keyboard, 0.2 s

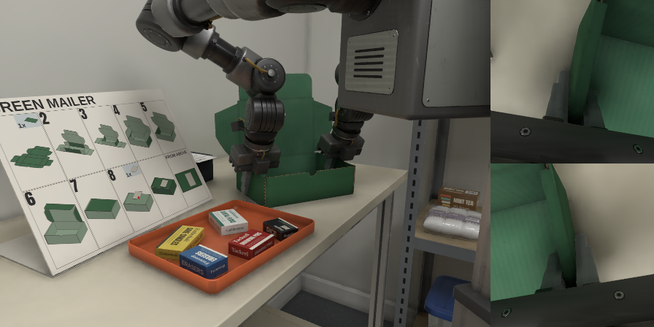R 229 277 1022, -17 91 38, 91 0 41, 9. L 6 284 922, -17 91 38, 91 0 41, 9. Base. Camera 308, 0 23 97, 100 1 0

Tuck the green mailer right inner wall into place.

R> d1 f4 w1 i1 l1 x1 L> x8
